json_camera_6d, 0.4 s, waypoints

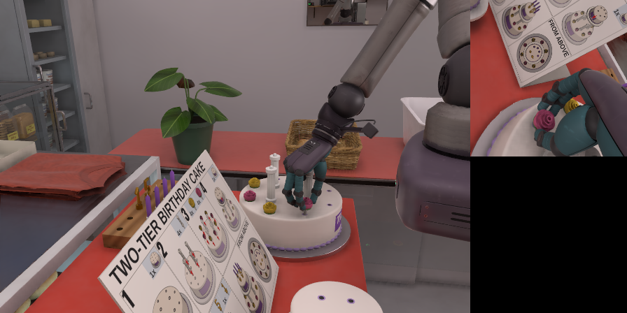R 156 98 917, 2 94 35, -87 19 -46, 22, tips 14 27 124, 25 63 126, 6 65 125, -11 43 55, -22 42 51. Base. Camera 539, -2 -94 -35
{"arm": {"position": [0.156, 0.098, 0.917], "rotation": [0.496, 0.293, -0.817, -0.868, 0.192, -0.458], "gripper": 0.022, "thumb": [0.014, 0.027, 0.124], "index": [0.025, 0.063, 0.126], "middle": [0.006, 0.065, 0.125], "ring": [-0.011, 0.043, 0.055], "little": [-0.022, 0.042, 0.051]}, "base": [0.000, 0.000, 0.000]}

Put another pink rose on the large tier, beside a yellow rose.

{"arm": {"position": [0.155, 0.108, 0.921], "rotation": [0.496, 0.292, -0.818, -0.868, 0.192, -0.458], "gripper": 0.008, "thumb": [0.018, 0.043, 0.120], "index": [0.022, 0.052, 0.122], "middle": [0.006, 0.059, 0.123], "ring": [-0.010, 0.043, 0.056], "little": [-0.022, 0.041, 0.051]}, "base": [0.000, 0.000, 0.000]}
